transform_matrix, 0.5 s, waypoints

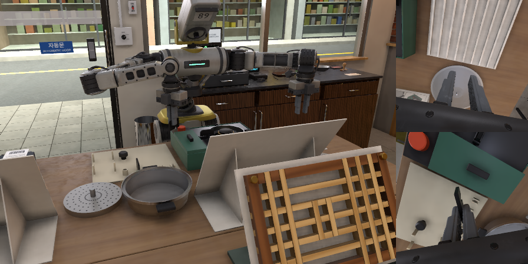R 352 -177 161, 0 0 -100, 78 63 0, 6. L 432 334 174, -1 0 -100, 1 100 0, 24. Base. Camera 1477 -443 564, -89 29 -36, 31 95 -1
right matrix: -0.625 0.780 0.002 0.352 0.780 0.625 -0.004 -0.177 -0.004 -0.001 -1.000 0.161; gripper: 0.006
left matrix: -1.000 0.013 -0.006 0.432 0.013 1.000 0.003 0.334 0.006 0.003 -1.000 0.174; gripper: 0.024
base: 0.000 0.000 0.000

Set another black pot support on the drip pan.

right matrix: -0.068 0.998 0.003 0.322 0.998 0.068 -0.003 -0.117 -0.004 0.002 -1.000 0.160; gripper: 0.005
left matrix: -1.000 0.013 -0.005 0.432 0.013 1.000 0.003 0.333 0.005 0.003 -1.000 0.174
